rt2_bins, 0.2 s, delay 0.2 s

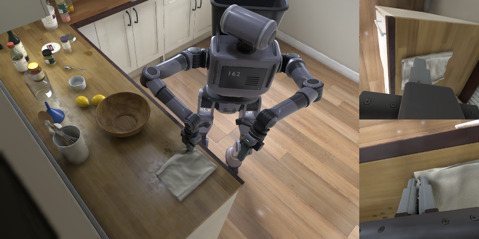R 452 -243 16, 1 0 -100, 70 72 1, 8. L 587 -29 174, 32 -33 -89, 59 -66 46, 0. Camera 1218 -273 1193, -62 -2 -78, -7 100 2

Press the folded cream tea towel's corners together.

0 129 129 128 128 128 128 235 128 128 128 128 128 128 255
